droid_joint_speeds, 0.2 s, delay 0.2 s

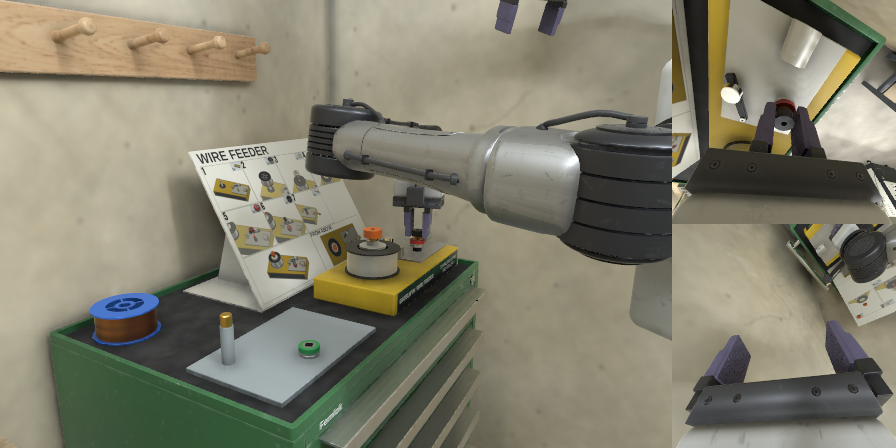R joints 135 20 -99 72 -68 97 -129, 554 -99 484, 34 -1 -94, 0 100 -1, 94. L joints 94 22 -98 78 95 -85 -165, 607 93 93, 0 0 -100, -66 -75 0, 22. Torso joints 373. Base. Camera -273 628 351, 90 -36 -23, -38 -93 -1

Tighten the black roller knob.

[0.00, 0.00, 0.00, 0.00, 0.00, 0.00, 0.00, 0.00, 0.03, 0.00, -0.05, 0.00, 0.04, 0.03, 2.20, 0.60, 0.001, 0.000, 0.000, 0.00]
